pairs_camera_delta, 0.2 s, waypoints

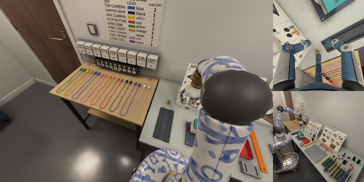R 305 72 660, 1 68 73, -99 11 -9, 48, tips 0 -33 147, 28 16 147, -27 16 147. Base. Camera 1477, 0 -67 -75

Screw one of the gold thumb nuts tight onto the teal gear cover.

position x=-27 y=-12 z=+46 rotation rx=+1.0 ry=+0.0 rz=+0.7 grip=-8 thumb thumb_x=+0 thumb_y=+5 thumb_z=-1 index index_x=-4 index_y=-2 index_z=-1 middle middle_x=+4 middle_y=-2 middle_z=-1 | base forward=+0 left=+0 turn_left=+0.0
